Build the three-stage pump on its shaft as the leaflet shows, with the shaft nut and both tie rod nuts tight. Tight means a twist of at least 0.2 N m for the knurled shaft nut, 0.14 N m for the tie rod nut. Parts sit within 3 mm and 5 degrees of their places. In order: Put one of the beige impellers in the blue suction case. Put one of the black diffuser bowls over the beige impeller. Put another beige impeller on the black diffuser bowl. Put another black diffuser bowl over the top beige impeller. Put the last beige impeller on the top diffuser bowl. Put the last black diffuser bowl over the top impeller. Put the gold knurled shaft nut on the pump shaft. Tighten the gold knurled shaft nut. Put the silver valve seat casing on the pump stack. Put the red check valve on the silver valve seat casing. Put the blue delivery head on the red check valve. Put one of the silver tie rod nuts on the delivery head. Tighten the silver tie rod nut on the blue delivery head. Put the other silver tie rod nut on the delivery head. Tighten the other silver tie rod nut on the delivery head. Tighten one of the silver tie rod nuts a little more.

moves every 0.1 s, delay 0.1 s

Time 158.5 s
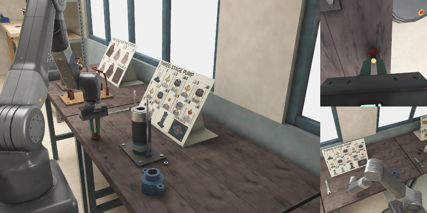C521 R433641538500600500414500449013e415500493

R500466498
R501460498
R502456498
R505454496500501500500
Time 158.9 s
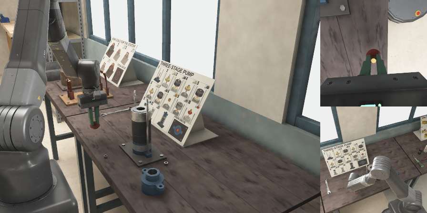C521 R433624537500600500414500449013e414490481

R508455493500502500500
R514458489500502500500
R519461487500502500500
R523464484500503500500
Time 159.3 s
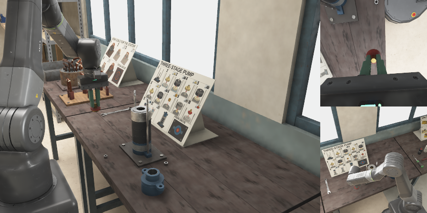C521 R438605534500600500413501451013e416482466

R526467482499504500500
R528468481499504500500
R528469481500504500500
R530472480500504500500
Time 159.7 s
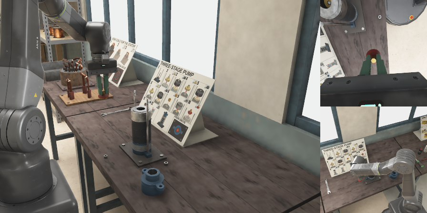C521 R449589527500600500410500456013e418477454

R533475479500504500500
R537481479500504500500
R540488479499504499500
R542494480499504499500
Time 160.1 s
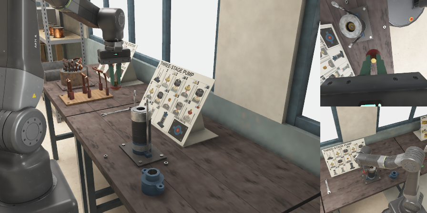C521 R464579518500600500408500462013e422476447

R541499481500504500500
R537511483500503500500
R530521486500503499500
R517528492
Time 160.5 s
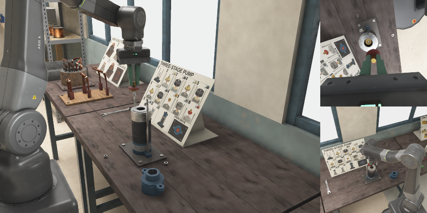C521 R481581510500600500406500467013e429477450

R505529497
R499524499
R498517499
R499509498
